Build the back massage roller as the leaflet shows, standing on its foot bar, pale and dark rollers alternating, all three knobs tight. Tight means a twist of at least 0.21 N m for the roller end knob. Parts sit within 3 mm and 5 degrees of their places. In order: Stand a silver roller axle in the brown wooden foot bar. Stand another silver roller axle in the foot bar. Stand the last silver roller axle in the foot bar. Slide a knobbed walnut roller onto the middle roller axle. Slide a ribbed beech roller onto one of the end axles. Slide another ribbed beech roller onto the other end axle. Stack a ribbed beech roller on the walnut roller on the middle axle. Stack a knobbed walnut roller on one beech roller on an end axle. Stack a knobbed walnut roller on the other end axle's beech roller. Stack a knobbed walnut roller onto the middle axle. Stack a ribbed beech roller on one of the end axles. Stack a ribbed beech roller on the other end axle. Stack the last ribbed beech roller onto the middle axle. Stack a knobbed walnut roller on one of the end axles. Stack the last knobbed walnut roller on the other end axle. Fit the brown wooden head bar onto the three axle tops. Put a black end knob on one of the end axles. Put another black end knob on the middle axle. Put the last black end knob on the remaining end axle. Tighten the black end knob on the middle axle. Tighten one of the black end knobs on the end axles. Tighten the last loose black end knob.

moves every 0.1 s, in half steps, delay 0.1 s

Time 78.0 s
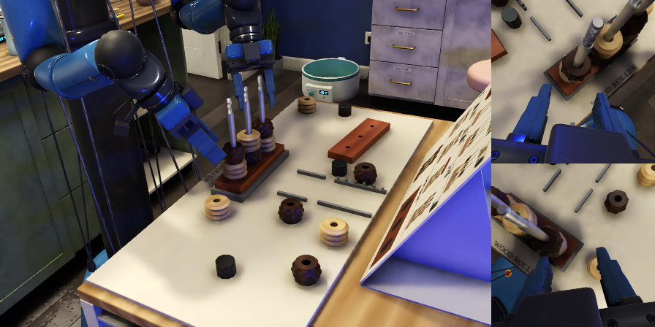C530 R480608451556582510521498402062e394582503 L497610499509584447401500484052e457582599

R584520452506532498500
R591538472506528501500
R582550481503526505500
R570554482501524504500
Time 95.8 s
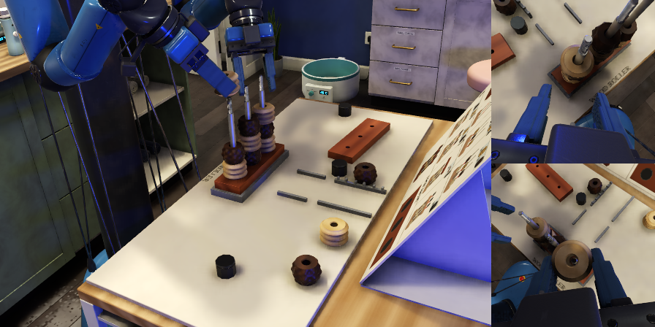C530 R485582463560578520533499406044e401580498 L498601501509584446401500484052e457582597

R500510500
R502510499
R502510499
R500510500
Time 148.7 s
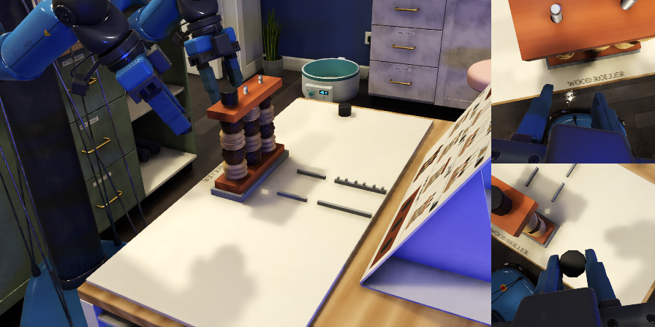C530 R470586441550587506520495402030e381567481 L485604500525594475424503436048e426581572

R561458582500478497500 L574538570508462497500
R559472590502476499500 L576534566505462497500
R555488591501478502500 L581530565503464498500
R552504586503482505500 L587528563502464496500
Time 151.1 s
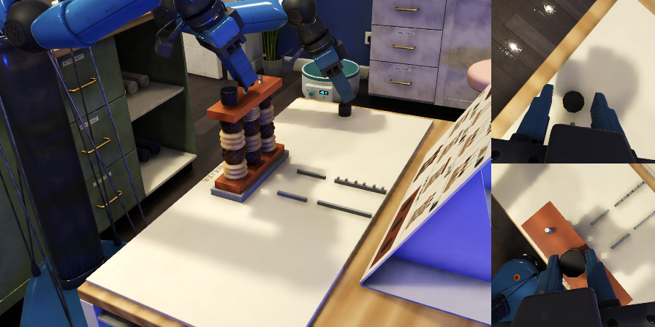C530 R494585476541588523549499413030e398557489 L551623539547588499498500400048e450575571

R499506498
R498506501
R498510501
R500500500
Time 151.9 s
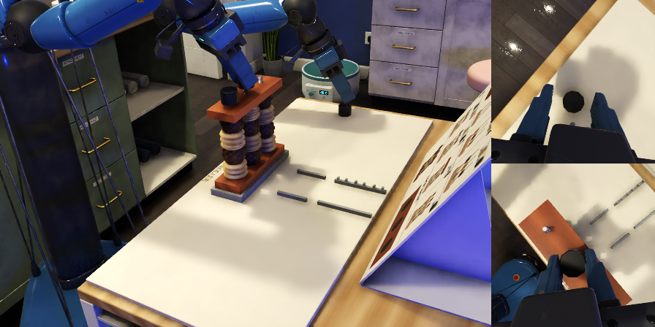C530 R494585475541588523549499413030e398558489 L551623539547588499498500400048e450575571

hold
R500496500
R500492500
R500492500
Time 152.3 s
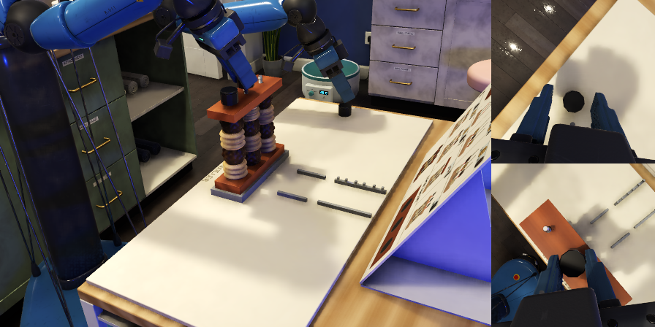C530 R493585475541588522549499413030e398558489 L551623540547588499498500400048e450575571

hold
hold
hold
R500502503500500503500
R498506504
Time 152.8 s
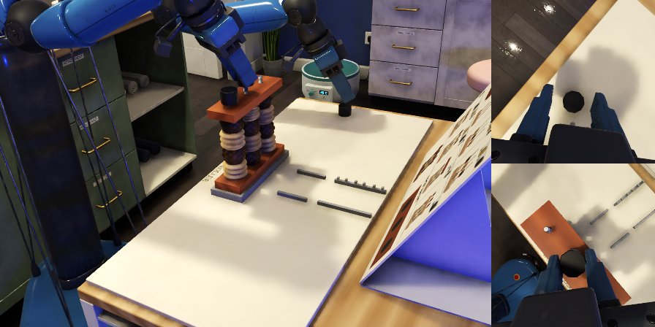C530 R493584475541588522549499413030e398557488 L551623540547588499498500400048e450575571

R500506503498500501500
R498506501
R498508501
R500508500
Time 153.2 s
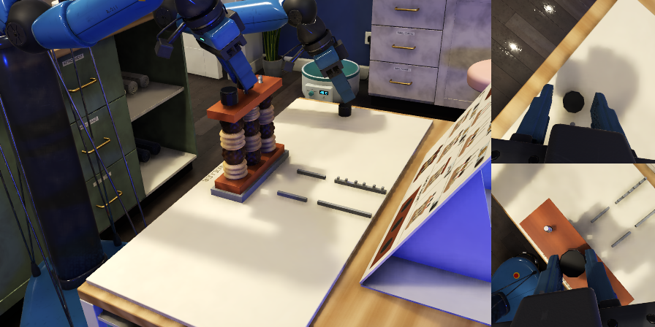C530 R493586476540589522549499413030e398557489 L551623540547588499498500400048e450575571

R500508500
R498506501
R498504501
hold
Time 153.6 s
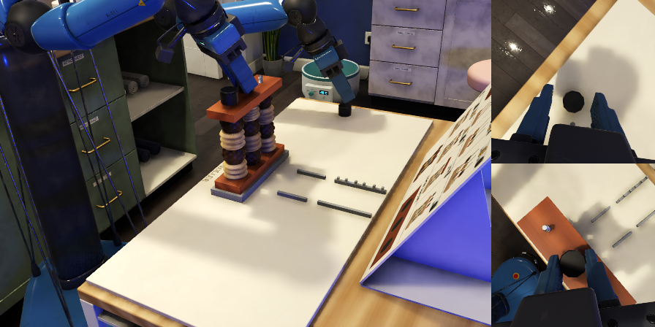C530 R493588476540589522549499413030e398558489 L551623540547588499498500400048e450575571

hold
R500500500500500500514 L496504498
R500500500500500500511 L494510495
L493522493
L494530495
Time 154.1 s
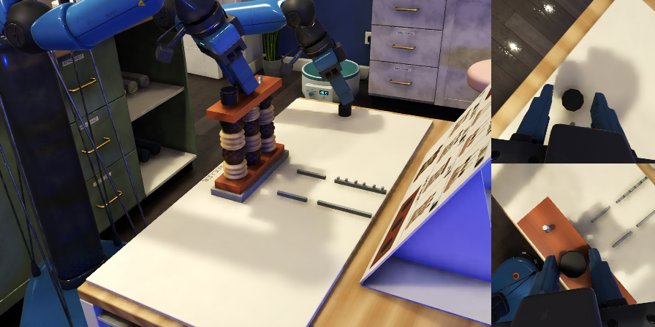C530 R493588476540589522549499413043e398558489 L550625539547588499498500400048e449575571

L493532497
L497526500
R499490498 L498518501
R495480493 L501510502500500500460
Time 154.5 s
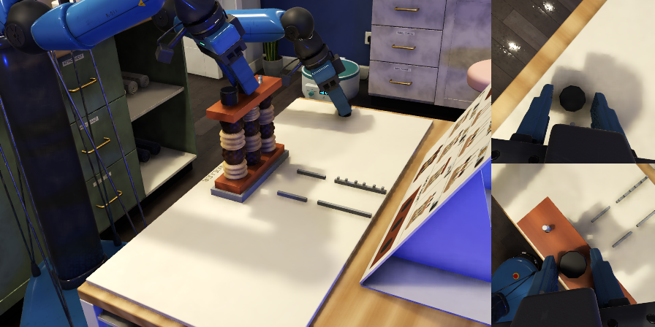C530 R493588476540589522549499413041e398558489 L549631538547588499498500400048e449575571

R486470480 L501504502500500500460
R476464466498502501500 L500500500500500500460
R466468446
R459480429 L497498500500500500466
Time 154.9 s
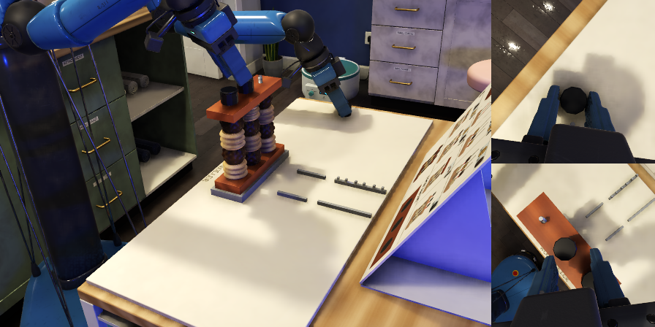C530 R489581470540589521548499412041e397557487 L549632538547588499498500400030e449575571

R459488419
R465492420502498499500
R475496437
R484498460 L501498502
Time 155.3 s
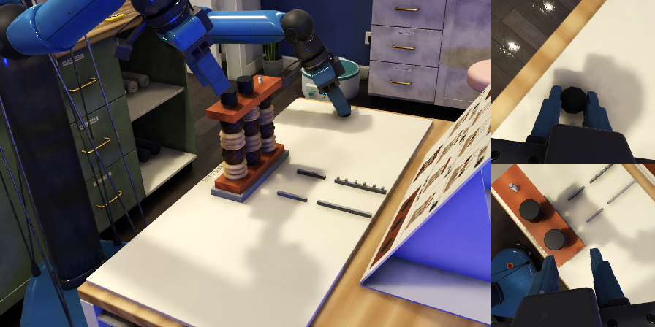C530 R481578453540589522549499413041e394557479 L549632538547588499498500400029e449575571

R492498481 L501488502
L500474500
L493454493500504500500
L483438480501508502500
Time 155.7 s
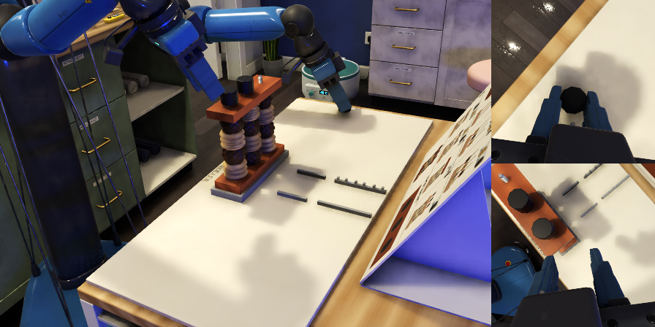C530 R479578449540589522549499413041e393556476 L549628538547588499498500400029e449575571

L472432461501514502500
L462432443500518503500
L452432436500522503500
L448430434501526502500
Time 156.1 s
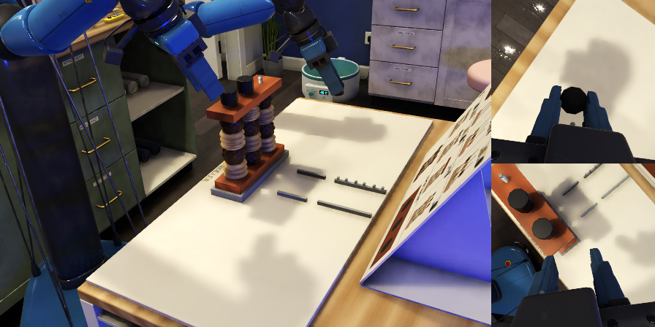C530 R479578449540589522549499413041e393556476 L542613529545589494486500401029e447576570

L442428436500528500500
L438428441497528500500
L435430443498528497500
L435432443498530497500
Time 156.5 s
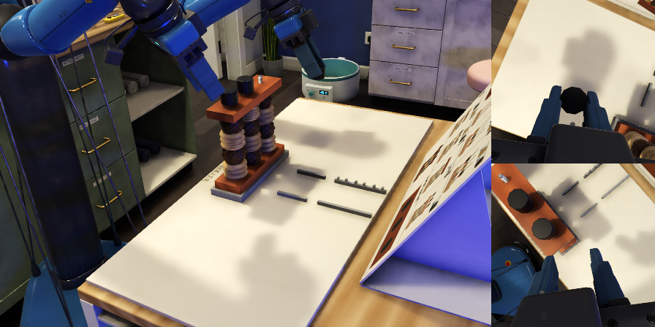C530 R479578449540589522549499413041e393556476 L531599517544589485468500405029e443577567

L433440440498532497500
L431450434499532498500
L429460428500534500500
L431466424501534502500
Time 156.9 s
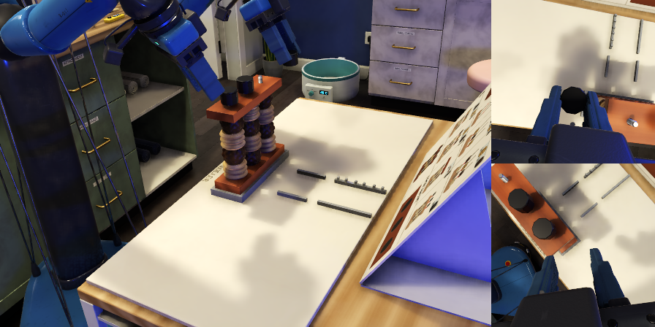C530 R479578449540589522549499413041e393556476 L513585501541587473445500417029e440577564

L441480434501528502500
L455496451501522502500
L474504470500514503500
L488506486
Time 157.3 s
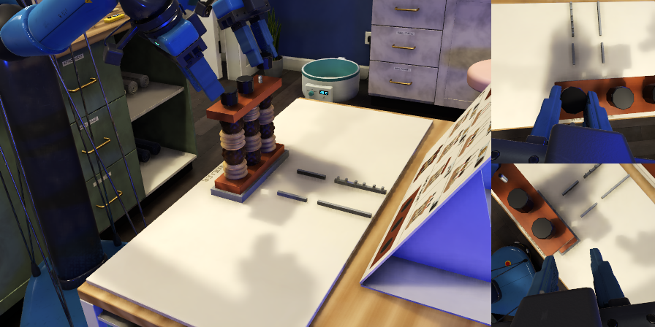C530 R479578449540589522549499413041e393556476 L502582489534588467430501428029e439576559

L498504497
L500502500500500500500
hold
hold
hold
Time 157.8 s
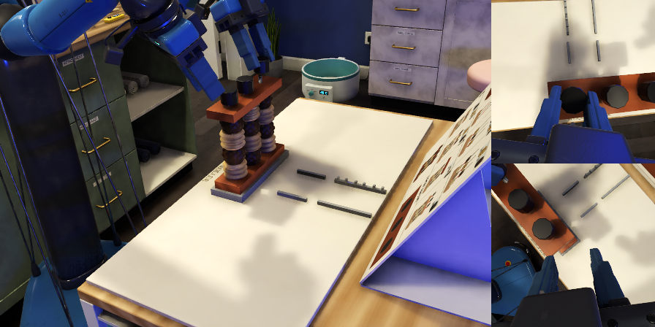C530 R479578449540589522549499413041e393556476 L501583488533588466428500430029e439576558

L497502500
L496506501503500500500
L494510502
L496510501
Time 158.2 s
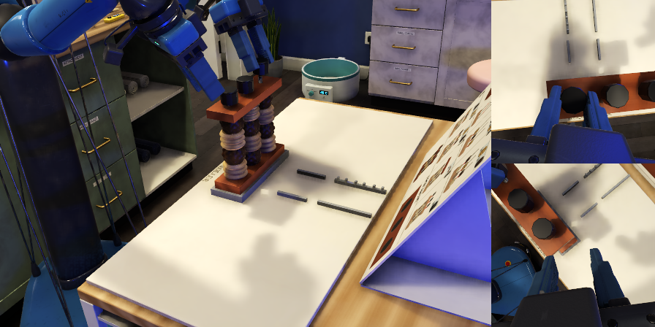C530 R479578449540589522549499413041e393556476 L500584488533589467428500430029e439576558

L497510500
L497508500
L498510501
L498510501
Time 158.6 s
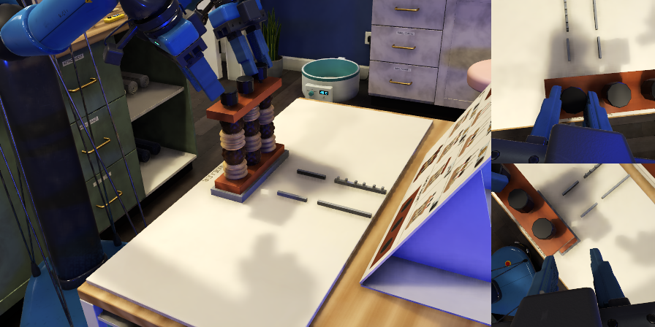C530 R479578449540589522549499413041e393556476 L500586487533589467428500430029e438576559

hold
hold
hold
L500498500500500500515
L500498500500500500512
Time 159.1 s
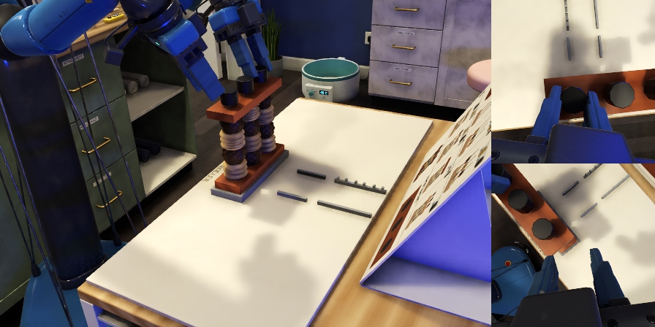C530 R479578449540589522549499413041e393556476 L500587488533589467428501430029e437576560

hold
L498498501
hold
hold
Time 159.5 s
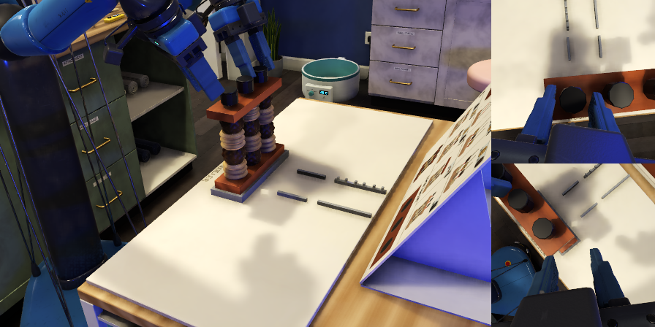C530 R479578449540589522549499413041e393556476 L499587488533589467428501430041e437576560

R501500502501500502504
R504498509498498504500
R510496520493494507500 L500498500
R517500534490490514500 L500490503
R522502545487486519497 L497480507
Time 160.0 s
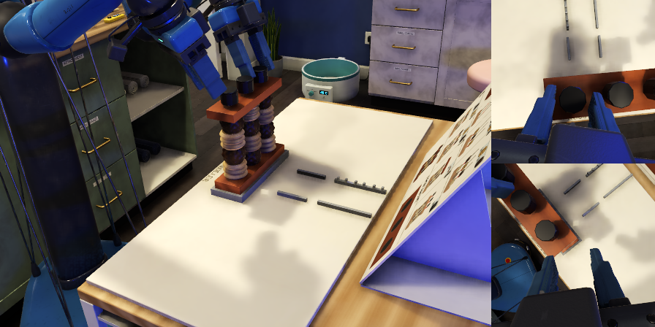C530 R480578451537591521551499414045e395555477 L499587487533589467428501430041e437576560

R528500554482484523500 L493478517501500502500
R532500558480486524500 L486482532
R531502561480486524500 L480498551502498503500
R527506559482484523500 L474514567505496504500
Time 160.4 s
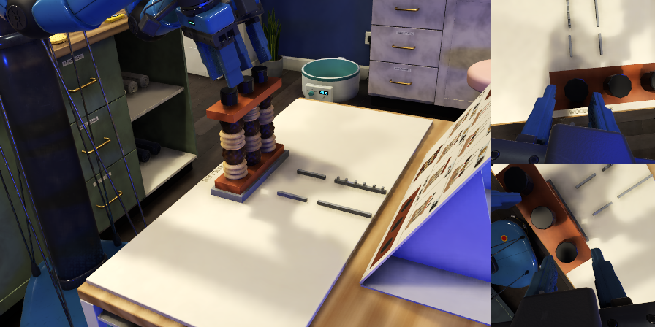C530 R486579461522597514559498419044e405548484 L498583490532589468428501430041e437577560

R520510552484486519500 L470528575508496504500
R514514544487488516500 L467536578506496505500
R510512527493492510500 L462536578505498504500
R505508511 L459532573504498502500
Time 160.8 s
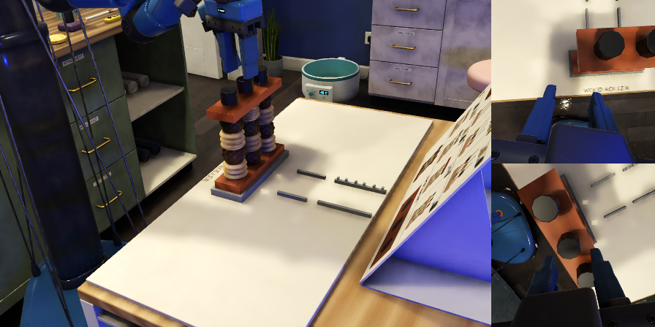C530 R492581474502600502568499427042e414539492 L492588507530591472431501428041e429581571

R501504502498500501500 L459524553500500500500
L462516529497504500500
L473508510496506498500
L486504498496504498500
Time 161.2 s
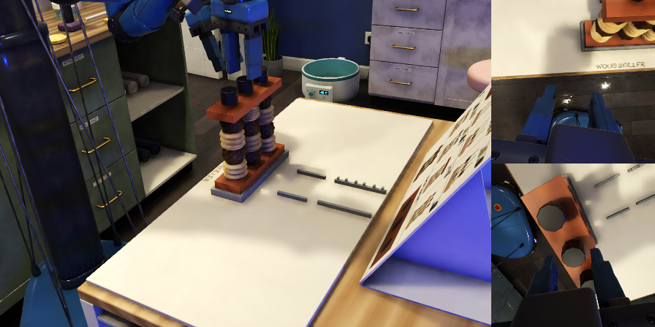C530 R493582476500600500569500428042e416538493 L484594519529592473430501428041e418583584

L495502496497502500500
hold
hold
hold
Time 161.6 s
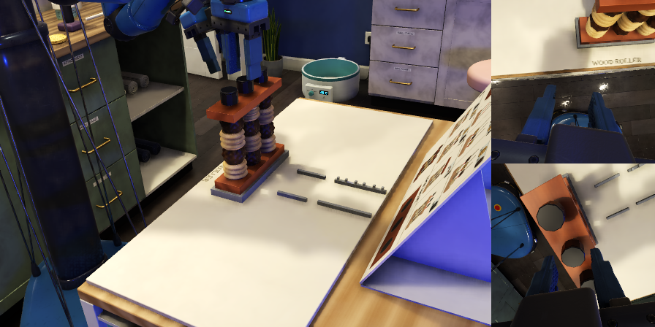C530 R493583476500600500569500428042e416538493 L481594519530591470428500430041e416583586

R500504500
R502508499
R502516499
R501524502
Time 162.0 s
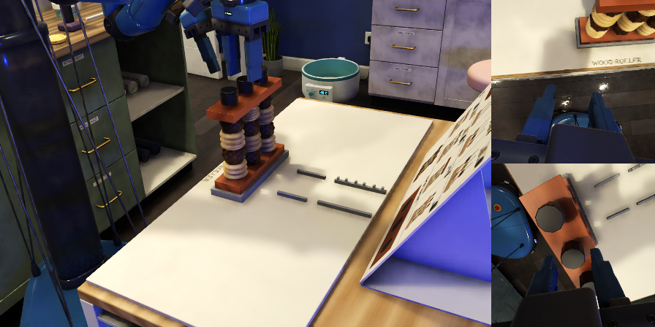C530 R493584476500600500569500428042e416537493 L481594519530591470428500430041e416583586

R500524503
R500518500500492500496
R499510498500458500500
R499502498502420499500
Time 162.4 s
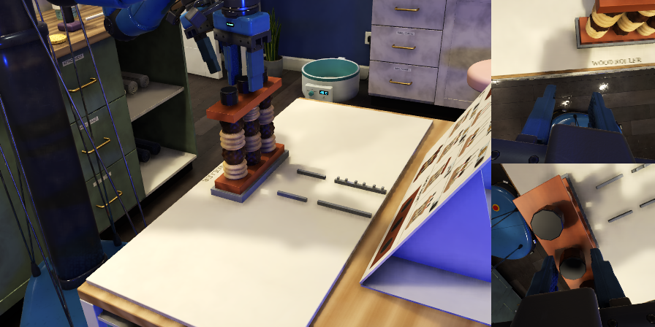C530 R493588476500600500570500429042e415538493 L481594519529591470428500430041e416583586

R500500500502404499506
R501500502500402500500
R501498502500402500500
R501498502500402500500
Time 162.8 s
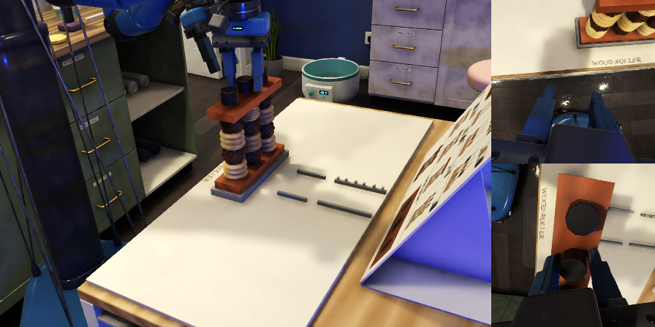C530 R493589476500600501600500490038e415538493 L481594519530591470428500430041e416583586

R500500500500402500500
R500500500500400500488
R500498500500402500500
R500498500500416500500
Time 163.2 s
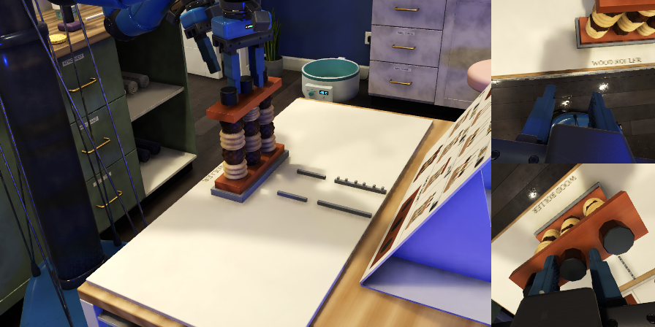C530 R493589476499600501579500561038e415538493 L481594519530591470428500430041e416583586

R500500500500488500500
R499500498500568500500
R497500500500602500500
R498498501500608500500
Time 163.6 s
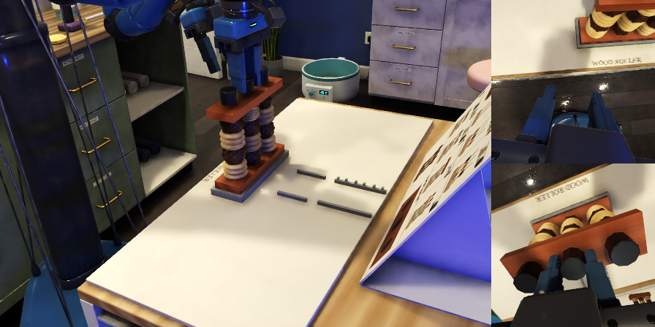C530 R493589476499600501572500569030e416538493 L481594519530591470428500430041e416583586

R500498500500608500500
R500498500500608500500
R500498500500608500500
R500498500500606500500
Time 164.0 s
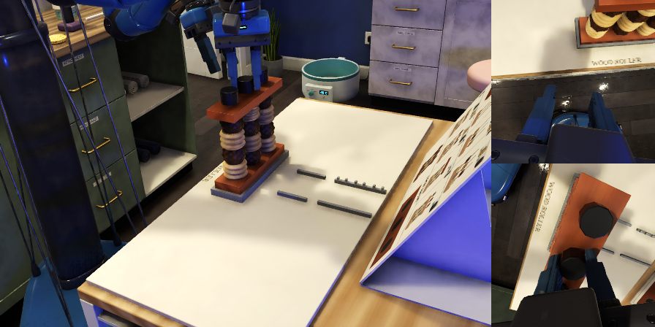C530 R493589476500600501600500493030e415538493 L481594519530591470428500430041e416583586

R500498500500606500500
R500498500500608500500
R501500502500608500500
R501500502500608500500
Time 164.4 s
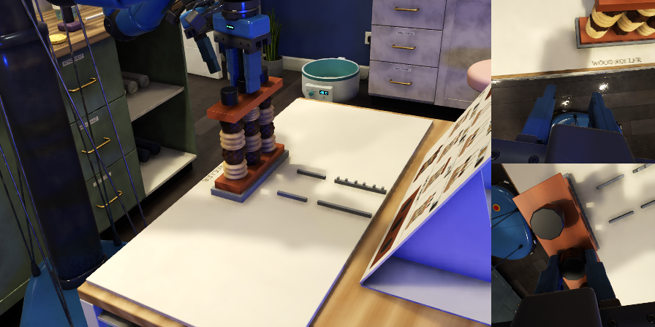C530 R493589476500600501563500422030e415538493 L481594519530591470428500430041e416583586

R500500500498608501500
R502500499498608501500
R502500499499606498500
R500500500499606498500
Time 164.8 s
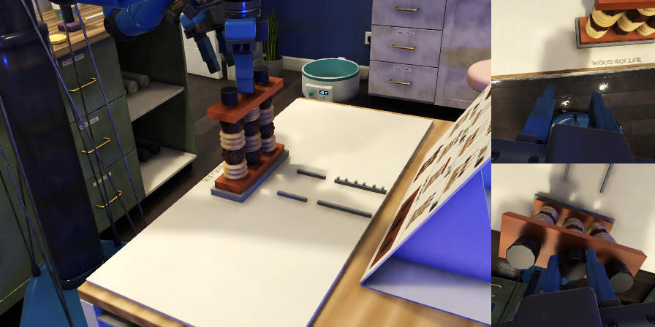C530 R493589475500600500485500401030e416537493 L481594519530591470428500430041e416583586

R499500498500608500500
R499500498500608500500
R500500500500608500500
R500500500500608500500
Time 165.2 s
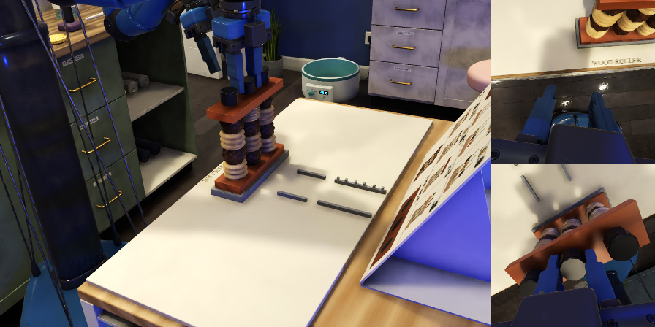C530 R493589475500600499417500444030e415538493 L481594519530591470428500430041e416583586

R500500500500608500500
R500498500500606500500
R500500500500606500500
R500500500499608498500
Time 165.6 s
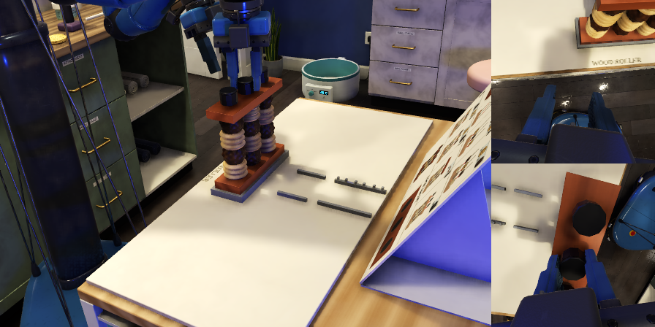C530 R493589475499600499401499513030e416537493 L481594519530591470428500430041e416583586

R500500500499608498500
R500500500499608498514
R500500500499608498508
R500500500499600498500
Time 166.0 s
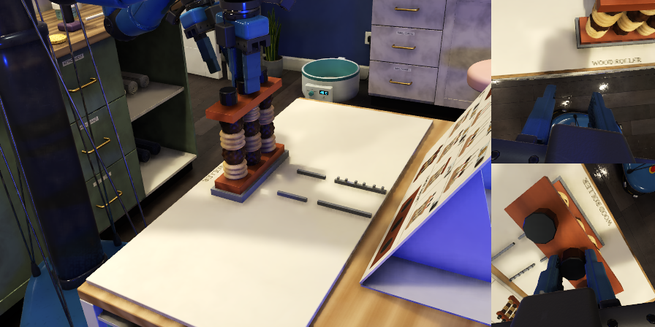C530 R492589476499600500452499587030e416538493 L481594519530591470428500430041e416583586

R500500500499562498500
R500498500500520500500
hold
R500498500500500500500
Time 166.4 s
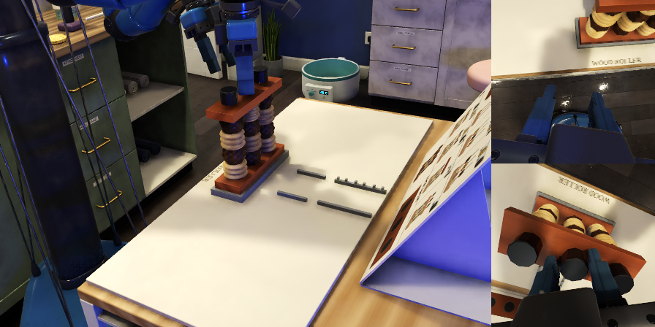C530 R493589476499600501498499600038e415538493 L481594519530591470428500430041e416583586

hold
hold
R500500500500454500500
R498500501500408500500
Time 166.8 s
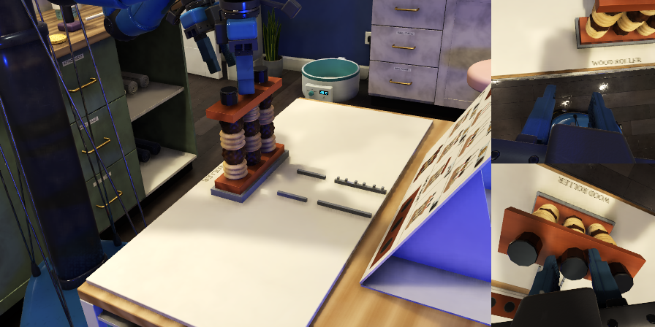C530 R493589476499600500493499600038e415538493 L481594519530591470428500430041e416583586

R498500501500394500500
R500500500500392500500
R500498500500392500500
R500498500500394500500
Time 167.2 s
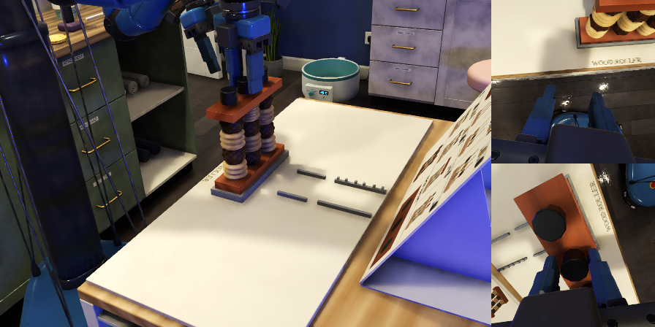C530 R493589475499600500423500563038e415538493 L481594519530591470428500430041e416583586

R500500500500392500500
R500500500500392500500
R500500500500392500500
R500498500500392500500
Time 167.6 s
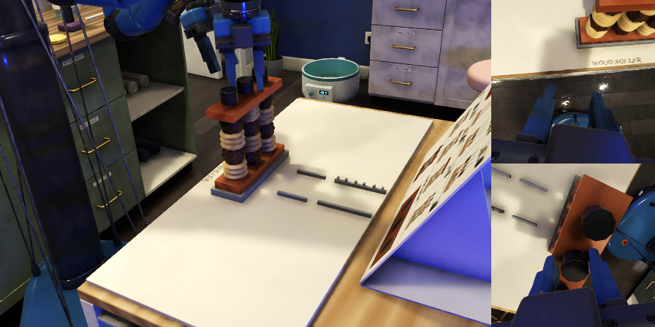C530 R493589475500600499401500486038e415538493 L481594519530591470428500430041e416583586

R500498500501392502500
R500500500501392502500
R500500500500392500500
R497500500500392500500
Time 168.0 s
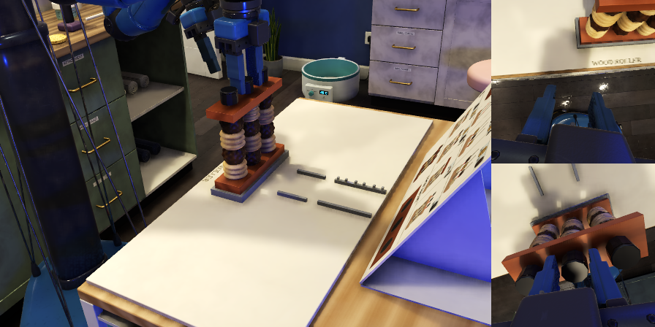C530 R493589475500600499435499424038e416537493 L481594519530591470428500430041e416583586

R498500501500392500500
R498500501500394500500
R498500501500394500500
R500498500500392500500
